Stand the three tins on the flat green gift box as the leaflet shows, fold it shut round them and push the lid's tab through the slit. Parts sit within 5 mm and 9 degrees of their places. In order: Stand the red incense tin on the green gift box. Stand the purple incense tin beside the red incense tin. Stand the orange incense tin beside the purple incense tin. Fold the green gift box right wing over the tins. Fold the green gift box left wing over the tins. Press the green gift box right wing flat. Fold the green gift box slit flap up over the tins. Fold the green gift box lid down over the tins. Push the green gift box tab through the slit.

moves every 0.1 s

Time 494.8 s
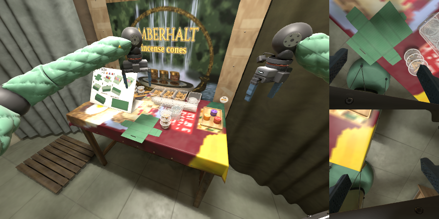C535 R600561360502600502597497526110e688560285 L466563396499600498597501524110e367550330

R500498498 L499499499
hold
R499499499
R499500500 L500498498
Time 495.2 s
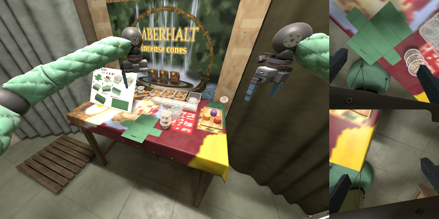C535 R600562360502600502597498526110e688561285 L466563396499600498597501524110e366550330

R499501501
R499502502
R499503502500500501500
R499504503e499502503
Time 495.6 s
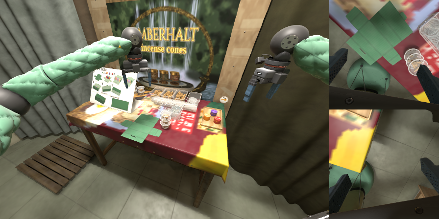C535 R600563361501600502597498526110e688560285 L466563395499600498597501524110e367550330

R499505504500499501500
R499505505500499501500
R499507505500499501500e500499501
R499507506500499501500e499500503
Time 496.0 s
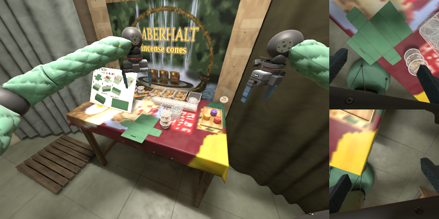C535 R599566364500600501596500527110e687563286 L466563395499600498597501524110e367550330

R498509507500499501500e500500502
R498509508500499501500e499500504
R498511508500499501500e498501505
R498511508500499501500e500500502
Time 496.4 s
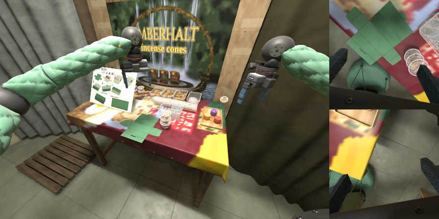C535 R599570368498600501596501528110e687565288 L466563395499600498597501524110e367550330

R497511508500498501500e498499505
R497512509500498501500e498502506
R497512510500498501500e497505508 L499499499
R496513510e497512509
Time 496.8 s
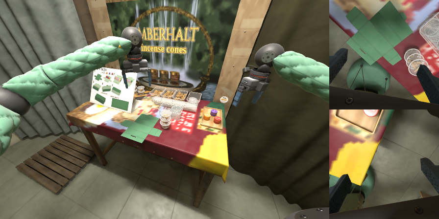C535 R597577373497600500595503531110e686564289 L466563395499600498597501524110e367550330

R495513510501498501500e495514511
R494513510501498501500e494514513
R494513511500498501500e494514514
R493513512500497500500e494513515
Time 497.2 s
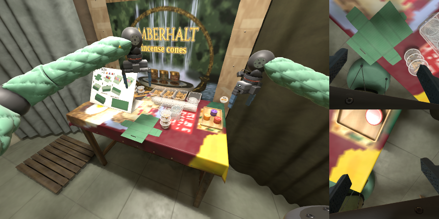C535 R595583378495600500594504534110e685566292 L466563395499600498597501524110e367550330

R493513511500497500500e494510514
R493512511501498500500e493509515
R493513511501497500500e494508513
R493512511501497500500e494507513
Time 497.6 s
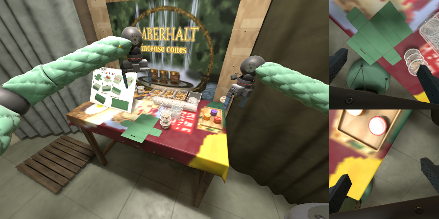C535 R592590383496600500592504538110e683568296 L466563395499600498597501524110e367550330

R494512510501498499500e494504513
R494511509501497499500e493505514
R493510510501497499500e494504513
R494510509500498499500e494503513
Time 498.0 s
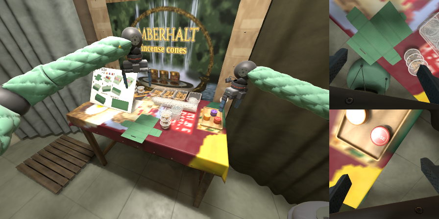C535 R590595388497600501591502542110e682568300 L466563395499600498597501524110e367550330

R494509508500498499500e494503513
R495508508501497499500e494502512
R495507508501497499500e494501512
R496507507501498499500e495501510
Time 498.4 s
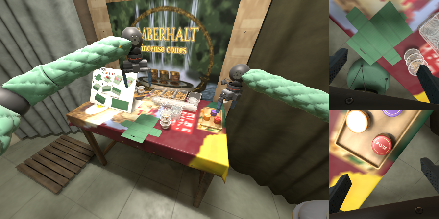C535 R588599391498600501589501545110e680567304 L466563395499600498597501524110e367550330

R496506506501498499500e495502510
R497506506501498499500e494501511
R497505505e495502509
R497503504501499499500e495500509
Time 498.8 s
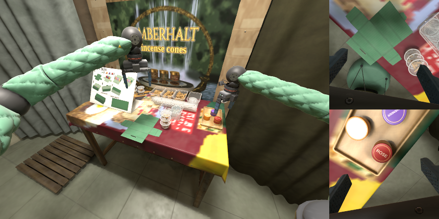C535 R587603394500600502588500547110e679567306 L466563395499600498597501524110e367550330

R497503503e495499509
R498502503500499499500e496501508
R498501502500499499500e495501509
R499501501
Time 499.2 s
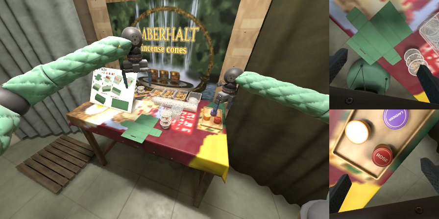C535 R586604396501600502588498548110e678565308 L466563395499600498597501524110e367549330

R499499500501499499500
R499498500
hold
hold
R500498499
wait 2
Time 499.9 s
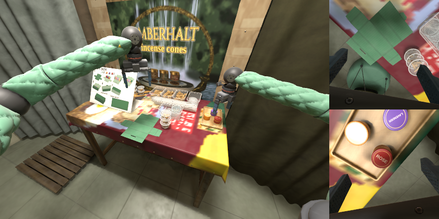C535 R586604396502600503587497549110e678565308 L466563395499600498597501524110e367549330

R499496498
hold
hold
hold
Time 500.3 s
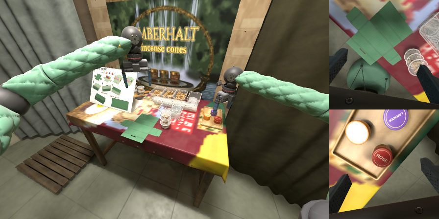C535 R586603396502600503587497549110e678565308 L466563395499600498597501524110e367549330

R499511498500500500460
R498524497500500500460
R498531498500500500460
R498530499500500500472
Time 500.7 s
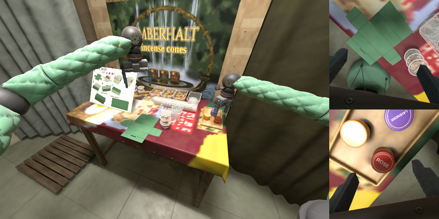C535 R585612395502600502587497549074e678567307 L466563395499600498597501524110e367549330

R498529499
R498523499
R499514498
R499503499
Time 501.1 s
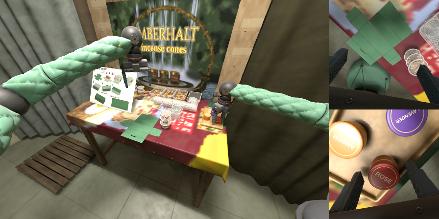C535 R585622395502600502587497549068e678569307 L466563395499600498597501524110e367549330

hold
hold
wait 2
R500498499500500500470 L491500500500502500460e496493497
L481502502500505500460e487484490
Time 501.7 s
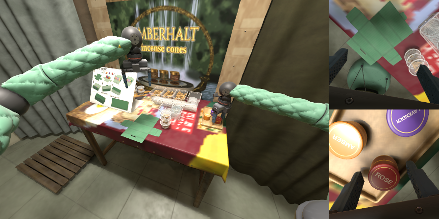C535 R585623395502600502587498549068e678569307 L465563395499600498597501523110e365548329

R499497499 L473504502501507500460e482477485
R499494499 L470506502500507500500e480475482
R499479500 L469505504500508499500e482479483
R498464500 L469505505500508499500e485493487
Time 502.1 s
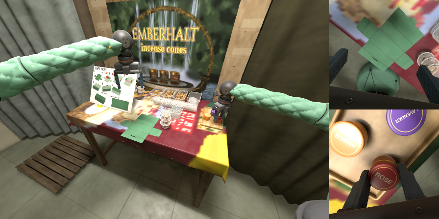C535 R585620395502600502587498549043e678569307 L453566397499600498599501512100e356538321

R492455499500500500494 L468508505500508500460
R482456499500499500500 L468510506500508500460
R465465499500497500500 L468512506500509500460
R451477498500495500500e473508541 L470512505501509500461
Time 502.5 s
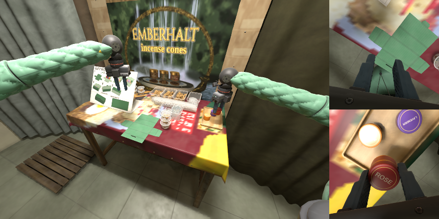C535 R577603396501600502586498550043e675568314 L440571400499600498600501500020e350541316

R444482498500495500500e469508545 L472513504501509500500
R443483497500495500500 L473513503500508500500
R445484496500495500500 L475516503500508500500
R445484497500495500500 L476517503500508500500
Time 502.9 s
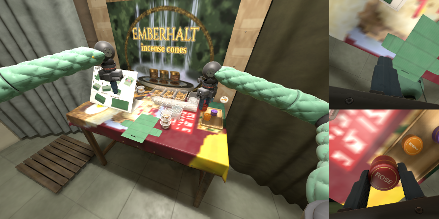C535 R554596394501600502582498557043e662571332 L428577402499600498599500487000e344545311

R445486496500495500500e461503541 L478519503500508500500
R444488495500495500500e461493539 L479520503501508500500
R443489495500495500500e460486538 L479521503501508500500
R443491495500495501500e460482535 L480521502500508500500
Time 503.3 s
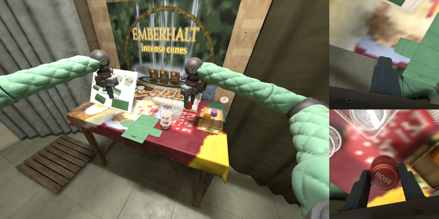C535 R531592393502600502578497563043e646568347 L420587404499600499597500475000e341550307

R442492495500495501500e455487535 L481522502500508500500
R442493496501495501500e451495534 L483521502500508500500
R443497496500495500500e453493531 L486520501500507500500
R443498496500495500500e451485529 L490516500501505500500
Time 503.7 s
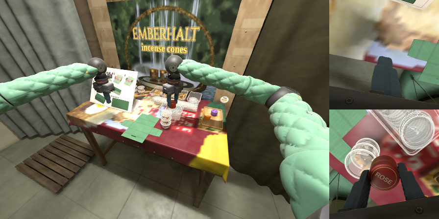C535 R507590391501600502573498568043e628562361 L413596405499600498593500464000e339554304

R442497495500495500500e449487527 L495508499
R442498495501495501500 L498502499
R444505496501495501500
R448515497500495501500
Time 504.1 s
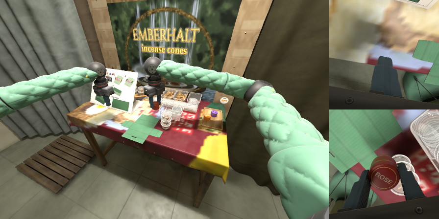C535 R483592390501600503568497573043e608560371 L412600405499600499593500463000e338556303

R453522498500495500500
R456528497501495500500e457515512
R459531497501495501500e462516509
R462529498500495501500e464518507
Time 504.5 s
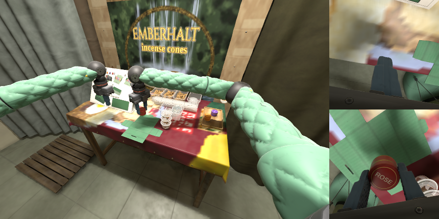C535 R464602389501600503562497578043e590564376 L412599405499600499593500463000e338555303

R466526498500496501500e467517505
R472521498500497501500
R484512498
hold
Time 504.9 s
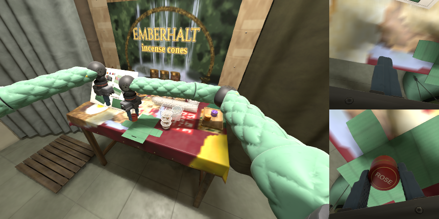C535 R452612388500600502559498581043e579570378 L412600405499600499593500463000e338556303

R501498500501500500500
hold
L501498499
hold
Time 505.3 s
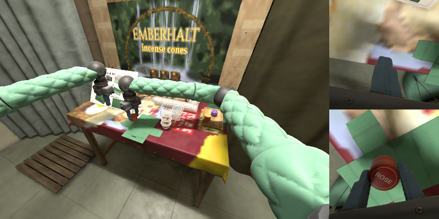C535 R452613388501600503559497581043e579569378 L412599405499600499593500463000e338556303

L502498499
R502499499 L502497499
hold
hold
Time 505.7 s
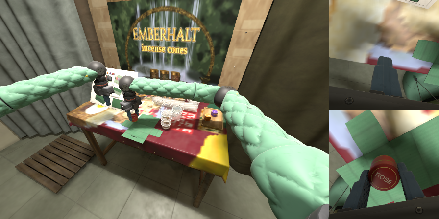C535 R452613388500600503559497581043e579570378 L412599405499600499593500463000e338556303

L501498499
hold
R501505499
R501517497
R501524496
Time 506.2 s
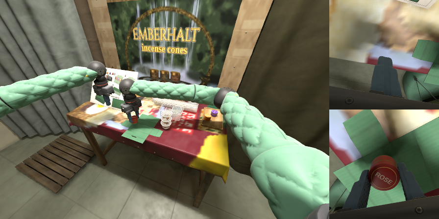C535 R452618388501600503559497581043e579571378 L412599405499600499593500463000e338555303

R501522498
R501515500
R502508499
R502504499
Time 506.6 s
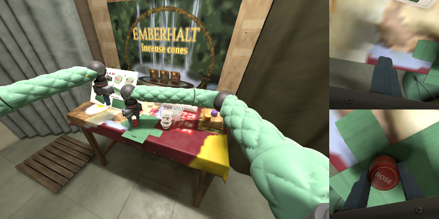C535 R452624387501600503559497581043e580576377 L412599405499600499593500463000e338555303

hold
R501500500500500500520
hold
hold
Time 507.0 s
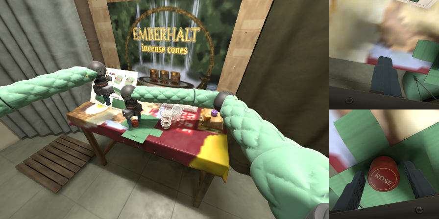C535 R452625388501600503559497581063e580576377 L412599405499600499593500463000e338556303

hold
hold
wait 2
R501482499500500500505
R502465499e497483503
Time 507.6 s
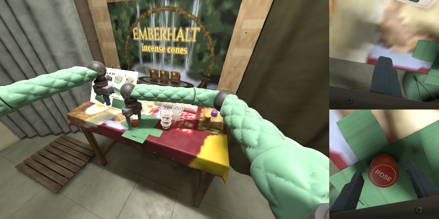C535 R452620387501600503559497581068e580575377 L412599405499600499593500463000e338555303

R511457500500501500500
R522457503500502500500
R536461506500504501500
R544468508500504500500
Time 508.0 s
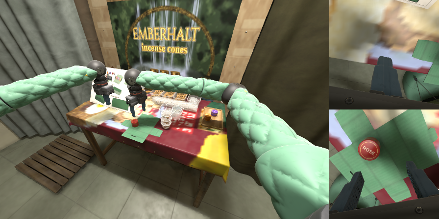C535 R463603389500600503562498579068e588565377 L412598405499600499593500463000e338555303

R549473509500505500500e538490491
R550474509500505500500e541489489
R552482510499505500500e541495487
R555491511499505500500e544500484 Le503501505
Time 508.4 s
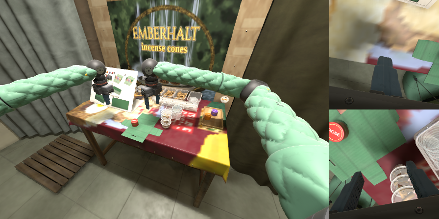C535 R484593394500600503567498574068e606559372 L412597405499600499593500463000e338554303

R555496511500505500500
R557497511500505499500
R557501509500505499500
R555501510500505500500
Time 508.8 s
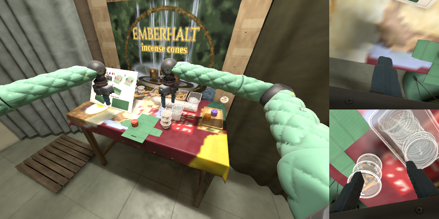C535 R507594399501600503572498569068e626561362 L412598405499600499593500463000e338555303

R555503509500505500500e538503476
R555506509500505499500e537502475
R554508509500505499500e536504474
R553510509500505500500e531505475
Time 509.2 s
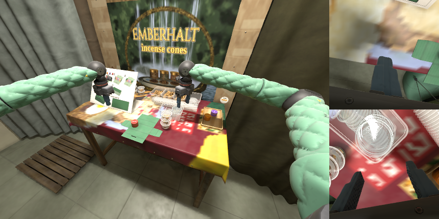C535 R531598403501600503577498563068e643562351 L412599405499600499593501463000e337555303

R554510509500505500500e533504472
R554511508500504500500
R554513509500505500500
R553514511500505500500
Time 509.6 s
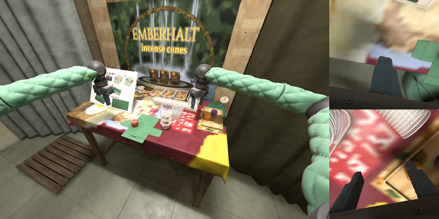C535 R551603407501600502581498559068e658563337 L412598405499600499593501463000e337555303

R552513511500505499500
R552512510500505499500
R551513509501505499500e518499478
R548513508501504500500
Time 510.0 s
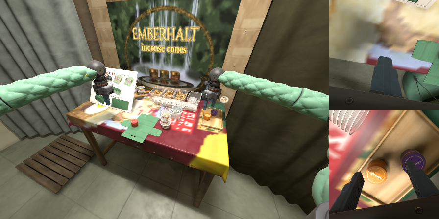C535 R573609412501600502585498552068e667563326 L411598405499600499593501463000e337555303

R542510508500504500500
R533509507500503500500
R518505504
hold
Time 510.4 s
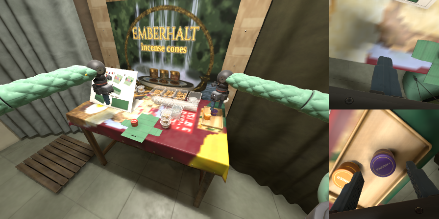C535 R587613416501600502587498549068e672563319 L411597406499600499593501463000e337554303

hold
R499498499
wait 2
R499498499
R498498498
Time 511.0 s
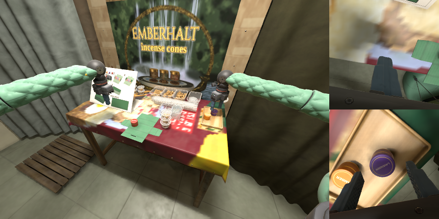C535 R587613416501600502587498549068e672563319 L411597406499600499593501463000e337554304

hold
hold
hold
R498506500
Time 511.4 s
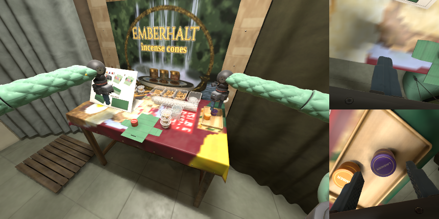C535 R587613415501600502587498549068e672563319 L411597406499600499593501463000e337554304

R498515500
R498520499
R500518499
R500511499
